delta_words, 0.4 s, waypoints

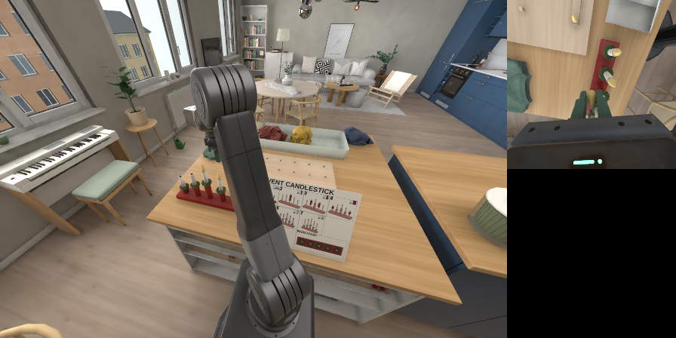R -166 478 648, 1 100 0, 3 0 -100, 17. Base. Head 15 40. Camera 755, 0 65 76, 100 0 0

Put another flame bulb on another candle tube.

R left 83 up 36 near 9 ccw 22 close 8 B500500500 E499500
